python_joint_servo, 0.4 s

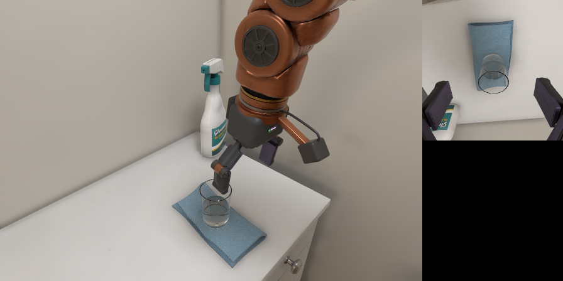R joints -50 5 6 25 -16 19 13, 395 333 1035, 11 10 -99, -65 76 0, 96. Torso joints 583. Camera 42 389 1326, 84 0 -54, -1 -100 -1
arm.servo_j([-0.867, 0.082, 0.112, 0.443, -0.273, 0.328, 0.227])
arm.gripper.move(0.096)
torso.move(0.583)

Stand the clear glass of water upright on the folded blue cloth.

arm.servo_j([-0.890, 0.085, 0.125, 0.421, -0.256, 0.405, 0.211])
